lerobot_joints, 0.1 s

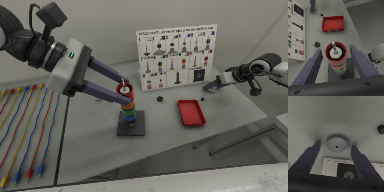R joints 57 74 -67 98 -108 58 20, 533 -429 20, 43 4 -90, -9 100 1, 75. L joints 78 52 -61 126 107 -66 -16, 365 32 232, 3 -71 -71, -100 -5 0, 68. Torso joints 320. Base. Head -5 52. Camera 145 -7 482, 61 -5 -79, -9 -100 0
{"right_j1.pos": 56.7, "right_j2.pos": 74.4, "right_j3.pos": -66.6, "right_j4.pos": 97.8, "right_j5.pos": -108.1, "right_j6.pos": 57.9, "right_j7.pos": 20.3, "right_grip.pos": 59, "left_j1.pos": 77.7, "left_j2.pos": 52.5, "left_j3.pos": -61.1, "left_j4.pos": 125.5, "left_j5.pos": 106.8, "left_j6.pos": -66.3, "left_j7.pos": -15.5, "left_grip.pos": 53, "t1.pos": 320.5, "forward.pos": 0.0, "left.pos": 0.0, "turn_left.pos": 0.0, "pan.pos": -5.1, "tilt.pos": 52.1}

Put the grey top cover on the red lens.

{"right_j1.pos": 56.7, "right_j2.pos": 74.4, "right_j3.pos": -66.6, "right_j4.pos": 97.8, "right_j5.pos": -108.1, "right_j6.pos": 57.9, "right_j7.pos": 20.3, "right_grip.pos": 56, "left_j1.pos": 77.7, "left_j2.pos": 52.5, "left_j3.pos": -61.1, "left_j4.pos": 125.5, "left_j5.pos": 106.8, "left_j6.pos": -66.3, "left_j7.pos": -15.5, "left_grip.pos": 53, "t1.pos": 320.5, "forward.pos": 0.0, "left.pos": 0.0, "turn_left.pos": 0.0, "pan.pos": -5.0, "tilt.pos": 52.1}
